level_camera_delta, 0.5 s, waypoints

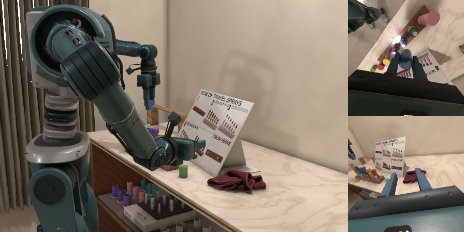R 54 288 1059, 54 8 84, 84 -1 -54, 45. L -102 268 1612, 2 100 0, 47 0 88, 31. Base. Camera 497, 0 20 98, 100 0 0

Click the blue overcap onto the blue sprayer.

R500501500500498499500 L501544500500500499469 B500500500
